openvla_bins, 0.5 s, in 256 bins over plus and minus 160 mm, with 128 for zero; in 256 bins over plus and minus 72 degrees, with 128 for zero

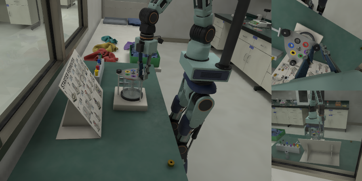R 37 -83 1017, -7 86 50, 70 40 -59, 26. Base. Camera 642, 8 -86 -50

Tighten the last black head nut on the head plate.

128 128 128 132 83 102 72 128 128 128
